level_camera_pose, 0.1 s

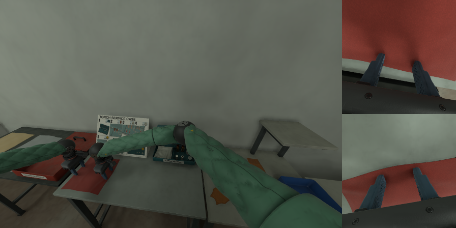R -405 707 459, 0 100 0, -13 0 -99, 50. L -610 706 484, 0 100 0, -13 0 -99, 51. Camera 723, 0 49 87, 100 -1 0
R399677365500600500487500401050 L347676371500600500487500401051

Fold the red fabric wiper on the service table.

L347677371
